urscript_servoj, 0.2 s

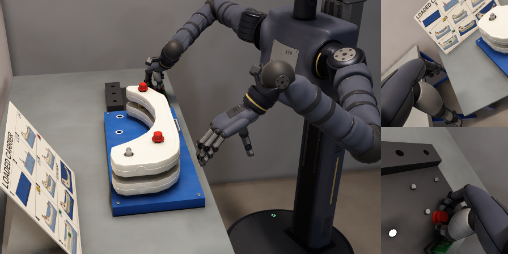R joints 101 102 -123 130 -141 89 -66, 321 -518 20, 0 0 -100, 18 -98 0, 23, tips 15 27 124, 24 66 125, 6 66 125, -10 40 66, -21 39 60. L joints 66 55 -30 93 72 -92 4, 578 355 257, 0 0 -100, -94 35 0, 96, tips 15 12 123, 21 -106 124, 4 -106 125, -13 -107 122, -28 -104 102. Torso joints 627. Base. Camera 1198 1229 903, -45 -76 -47, -86 51 1
servoj([1.7708, 1.7856, -2.1490, 2.2603, -2.4560, 1.5525, -1.1433]) # right
rq_move(193) # right
set_thumb([0.015, 0.027, 0.124]) # right
set_index([0.024, 0.066, 0.125]) # right
set_middle([0.006, 0.066, 0.125]) # right
set_ring([-0.010, 0.040, 0.066]) # right
set_little([-0.021, 0.039, 0.060]) # right
servoj([1.1551, 0.9636, -0.5272, 1.6179, 1.2600, -1.6114, 0.0629]) # left
rq_move(0) # left
set_thumb([0.015, 0.012, 0.123]) # left
set_index([0.021, -0.106, 0.124]) # left
set_middle([0.004, -0.106, 0.125]) # left
set_ring([-0.013, -0.107, 0.122]) # left
set_little([-0.028, -0.104, 0.102]) # left
set_torso([0.627])
set_base([0.000, 0.000, 0.0000])

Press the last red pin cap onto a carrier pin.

rq_move(204) # right
set_thumb([0.015, 0.028, 0.124]) # right
set_index([0.024, 0.064, 0.125]) # right
set_middle([0.006, 0.064, 0.125]) # right
set_ring([-0.011, 0.040, 0.066]) # right
set_little([-0.021, 0.039, 0.059]) # right
set_base([0.000, 0.000, 0.0005])
